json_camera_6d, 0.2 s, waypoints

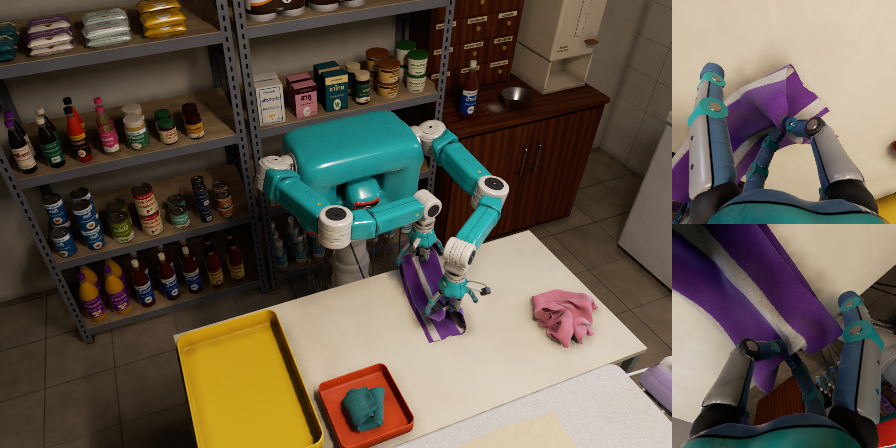R 265 106 1761, 2 76 64, -30 -61 73, 3, tips 0 -7 121, 75 0 122, 0 9 121, -76 0 121. L 327 238 1603, 2 76 65, 30 61 -73, 0, tips 0 6 123, 80 0 120, 0 -6 122, -75 0 122. Base. Camera 1307, -2 -76 -64
{"right": {"position": [0.265, 0.106, 1.761], "rotation": [-0.952, 0.209, -0.223, -0.305, -0.610, 0.731], "gripper": 0.003, "thumb": [0.000, -0.007, 0.121], "index": [0.075, 0.000, 0.122], "middle": [0.000, 0.009, 0.121], "ring": [-0.076, 0.000, 0.121]}, "left": {"position": [0.327, 0.238, 1.603], "rotation": [0.953, -0.209, 0.217, 0.301, 0.611, -0.732], "gripper": 0.000, "thumb": [0.000, 0.006, 0.123], "index": [0.080, 0.000, 0.120], "middle": [0.000, -0.006, 0.122], "ring": [-0.075, 0.000, 0.122]}, "base": [0.000, 0.000, 0.000]}

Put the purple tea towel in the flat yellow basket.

{"right": {"position": [0.265, 0.106, 1.761], "rotation": [-0.952, 0.209, -0.223, -0.305, -0.610, 0.731], "gripper": 0.001, "thumb": [0.000, 0.001, 0.116], "index": [0.075, 0.000, 0.122], "middle": [0.000, -0.003, 0.114], "ring": [-0.075, 0.000, 0.122]}, "left": {"position": [0.327, 0.238, 1.603], "rotation": [0.953, -0.209, 0.217, 0.301, 0.611, -0.732], "gripper": 0.000, "thumb": [0.000, -0.005, 0.117], "index": [0.078, 0.000, 0.121], "middle": [0.000, 0.009, 0.113], "ring": [-0.075, 0.000, 0.122]}, "base": [0.000, 0.000, 0.000]}
